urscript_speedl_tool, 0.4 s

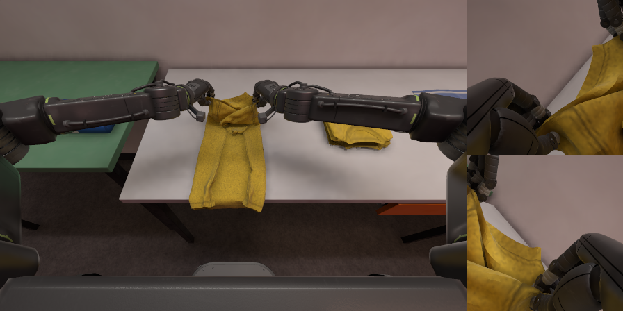R 74 379 481, -18 89 43, -35 -46 82, 0, tips 11 31 105, 18 40 105, 3 42 105, -11 39 102, -23 40 92. L -80 380 486, 19 89 42, -36 46 -81, 0, tips 15 -37 102, 19 -52 105, 4 -47 105, -11 -44 103, -24 -46 92. Base. Head 0 54. Camera 1309, 0 82 58, 100 0 0

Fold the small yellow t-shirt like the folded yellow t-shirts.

speedl(in_tool([0.037, -0.071, -0.056, -0.20, -0.01, 0.00]), a=5) # right
rq_move(254) # right
set_thumb([0.000, 0.000, 0.000]) # right
set_index([0.000, 0.000, 0.000]) # right
set_middle([0.000, 0.000, 0.000]) # right
set_ring([0.000, 0.000, 0.000]) # right
set_little([0.000, 0.000, 0.000]) # right
speedl(in_tool([0.039, 0.069, -0.054, 0.22, 0.00, -0.01]), a=5) # left
rq_move(253) # left
set_thumb([0.000, 0.000, 0.000]) # left
set_index([0.000, 0.000, 0.000]) # left
set_middle([0.000, 0.000, 0.000]) # left
set_ring([0.000, 0.000, 0.000]) # left
set_little([0.000, 0.000, 0.000]) # left
set_base([0.000, 0.000, 0.000])
set_head([0.00, 0.00])
